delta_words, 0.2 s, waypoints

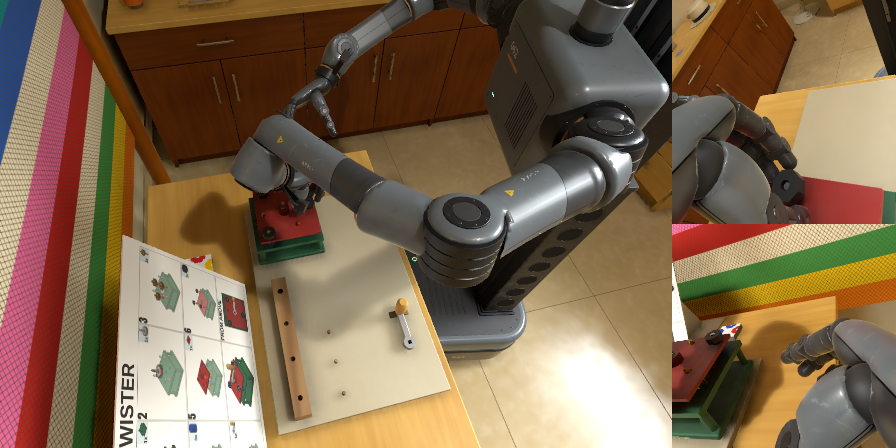R -50 712 728, 13 60 -79, -99 3 -14, 96, tips 17 -13 122, 29 106 123, 6 107 125, -18 107 121. L -45 711 523, 0 100 -1, -58 -1 -81, 31, tips 17 -23 123, 26 -71 125, 6 -70 124, -13 -40 67. Base. Camera 827, 2 84 55, 100 -2 0

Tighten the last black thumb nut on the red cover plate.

R right 0t500500500 L right 1 up 1 ccw 26 open 1t500499500i500500500m500500500r500500499 B500500500
